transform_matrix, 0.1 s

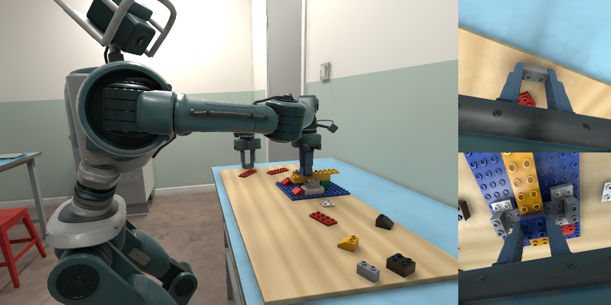R 571 -71 85, 0 0 -100, -19 -98 0, 31. L 509 264 30, 0 0 -100, 100 -7 0, 31. Base. Camera 56 -759 325, 33 92 -21, 94 -35 -5
right matrix: 0.982 -0.190 0.002 0.571 -0.190 -0.982 0.000 -0.071 0.002 0.000 -1.000 0.085; gripper: 0.031
left matrix: 0.066 0.998 -0.003 0.509 0.998 -0.066 -0.001 0.264 -0.001 -0.003 -1.000 0.030; gripper: 0.031
base: 0.000 0.000 0.000

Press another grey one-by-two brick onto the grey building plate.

right matrix: 0.982 -0.191 0.001 0.571 -0.191 -0.982 -0.001 -0.069 0.001 0.001 -1.000 0.085; gripper: 0.000
left matrix: 0.066 0.998 -0.002 0.510 0.998 -0.066 -0.001 0.264 -0.001 -0.002 -1.000 0.030; gripper: 0.001
